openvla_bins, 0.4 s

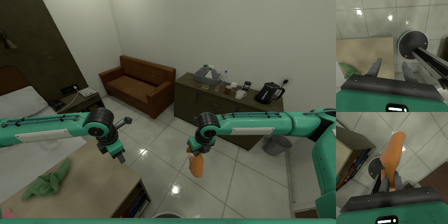R 144 201 553, -1 74 67, 95 -20 23, 14. L -216 188 493, 0 75 66, 67 49 -55, 60. Base. Head 0 42. Camera 1642, 0 -74 -67

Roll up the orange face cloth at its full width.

128 128 128 128 129 127 59 128 128 128 128 128 128 139 126 127 120 128 128
